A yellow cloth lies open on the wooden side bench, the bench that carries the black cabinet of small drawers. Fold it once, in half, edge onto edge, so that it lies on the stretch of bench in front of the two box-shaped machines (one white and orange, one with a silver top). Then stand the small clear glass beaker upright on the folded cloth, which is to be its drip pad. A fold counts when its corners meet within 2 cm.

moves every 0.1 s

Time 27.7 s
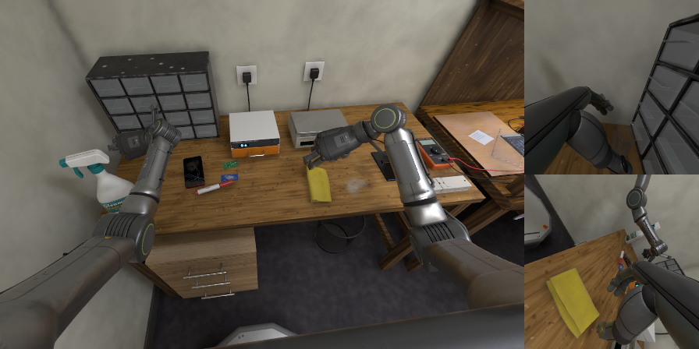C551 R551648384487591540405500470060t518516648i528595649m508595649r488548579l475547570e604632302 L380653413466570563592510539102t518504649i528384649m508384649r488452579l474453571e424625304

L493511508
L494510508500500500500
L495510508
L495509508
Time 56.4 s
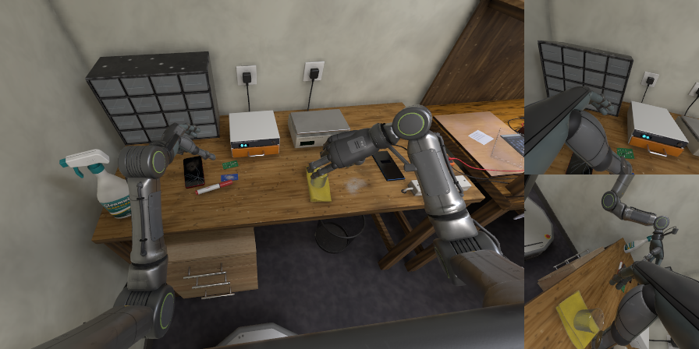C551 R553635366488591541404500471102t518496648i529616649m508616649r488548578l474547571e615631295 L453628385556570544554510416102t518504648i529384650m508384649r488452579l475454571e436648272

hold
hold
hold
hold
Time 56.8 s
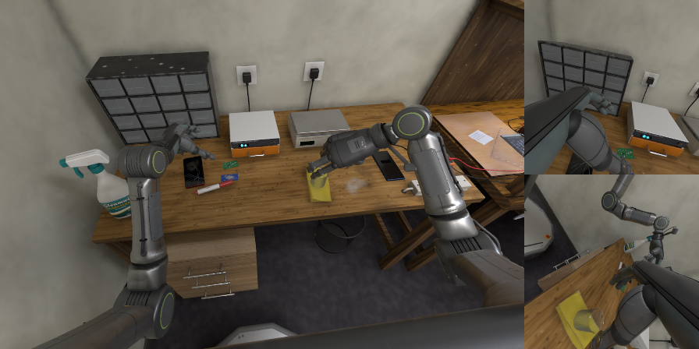C551 R553635366488591541404500471102t518496648i529616649m508616649r488548578l474547571e615631295 L453628385556570545554510417102t518504648i529384650m508384649r488452579l475454571e436648272

hold
hold
hold
hold
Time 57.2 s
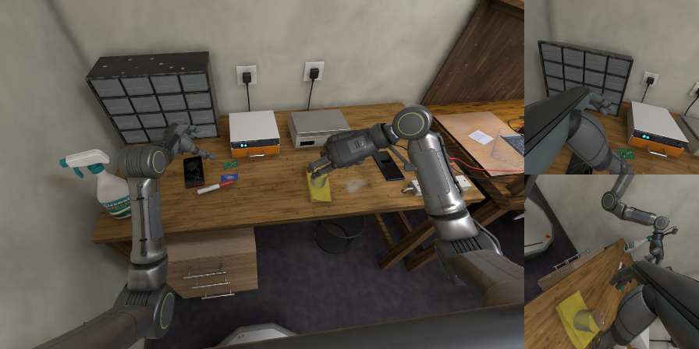C551 R553636366488591541404500471102t518496648i529616649m508616649r488548578l474547571e615631295 L453628385556570545554510417102t518504648i529384650m508384649r488452579l475454571e436648272

done
